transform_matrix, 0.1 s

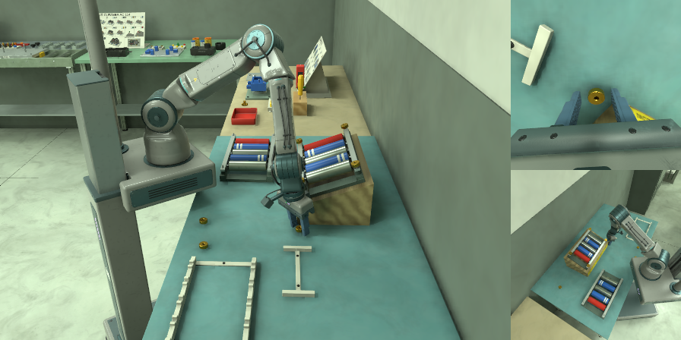R 302 -406 867, 20 1 -98, -7 100 0, 45. Base. Camera -360 -1313 1637, 44 77 -46, 86 -51 -3
matrix: -0.978 -0.068 0.198 0.302 -0.067 0.998 0.014 -0.406 -0.198 0.001 -0.980 0.867; gripper: 0.045
base: 0.000 0.000 0.000

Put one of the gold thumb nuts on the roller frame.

matrix: -0.978 -0.068 0.198 0.302 -0.067 0.998 0.015 -0.406 -0.198 0.001 -0.980 0.867; gripper: 0.006
